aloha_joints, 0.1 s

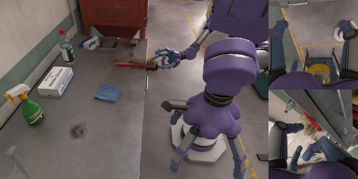R joints -61 4 121 -121 -41 62, 299 -373 38, 92 -38 -7, 39 92 0, 85, tips 0 -55 179, -26 0 113, 0 49 179, -79 0 179. L joints 74 -6 34 48 -141 141, 787 200 252, -2 8 -100, -13 -99 -8, 195, tips 0 110 179, 110 0 179, 0 -110 179, -110 0 179. Camera 1112 256 702, -51 -54 -67, -73 68 1
[1.292, -0.110, 0.592, 0.841, -2.460, 2.469, 1.00, 0.000, 0.110, 0.179, 0.110, 0.000, 0.179, 0.000, -0.110, 0.179, -0.110, 0.000, 0.179, -1.071, 0.063, 2.105, -2.113, -0.715, 1.081, 0.43, 0.000, -0.055, 0.179, -0.026, 0.000, 0.113, 0.000, 0.049, 0.179, -0.079, 0.000, 0.179]

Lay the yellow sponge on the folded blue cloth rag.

[1.293, -0.111, 0.591, 0.840, -2.461, 2.470, 1.00, 0.000, 0.110, 0.179, 0.110, 0.000, 0.179, 0.000, -0.110, 0.179, -0.110, 0.000, 0.179, -1.041, -0.039, 2.016, -2.245, -0.803, 1.209, 0.43, 0.000, -0.055, 0.179, -0.026, 0.000, 0.114, 0.000, 0.049, 0.179, -0.079, 0.000, 0.179]
